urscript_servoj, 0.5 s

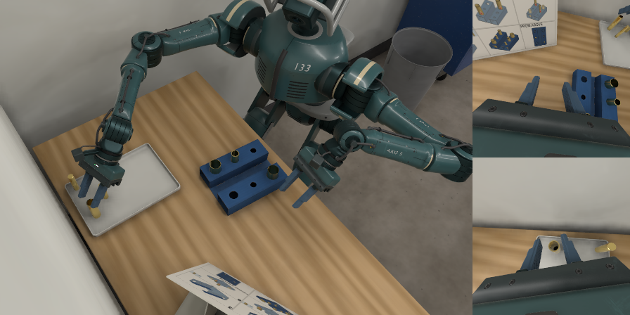R joints 96 23 -97 59 70 -56 -137, 737 -178 101, 67 0 -74, 1 -100 1, 38. L joints 105 79 -82 135 81 -70 -141, 427 248 173, 64 -23 -74, -34 -94 0, 46. Torso joints 254. Base. Camera 959 443 1099, -47 -33 -82, -62 78 4
servoj([1.6804, 0.4092, -1.6993, 1.0284, 1.2188, -0.9705, -2.3905]) # right
rq_move(166) # right
servoj([1.8256, 1.3859, -1.4381, 2.3527, 1.4218, -1.2180, -2.4527]) # left
rq_move(149) # left
set_torso([0.254])
set_base([0.000, 0.000, 0.0000])

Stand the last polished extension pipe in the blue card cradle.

servoj([1.6691, 0.4137, -1.7550, 1.0445, 1.2153, -0.9206, -2.3496]) # right
servoj([1.8336, 1.3824, -1.4320, 2.3472, 1.4336, -1.2267, -2.4558]) # left
set_torso([0.250])
set_base([0.000, 0.000, -0.0001])
